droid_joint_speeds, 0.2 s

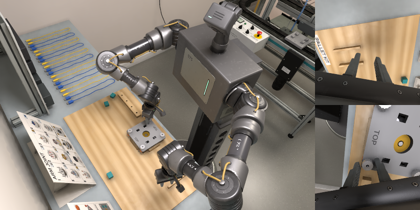R joints 85 4 -129 133 -63 -30 -90, 280 -127 68, 0 0 -100, 83 55 0, 36. L joints 97 39 -118 126 -68 -8 -109, 408 262 156, 0 0 -100, 97 -24 0, 35. Torso joints 871. Base. Camera 715 571 1250, -35 -51 -79, -87 49 7

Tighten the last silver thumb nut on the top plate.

[-0.03, 0.03, 0.02, 0.00, -0.03, -0.02, -2.02, 0.68, -0.01, 0.00, 0.00, 0.00, 0.00, 0.00, 0.00, 0.68, 0.002, 0.000, 0.000, 0.00]
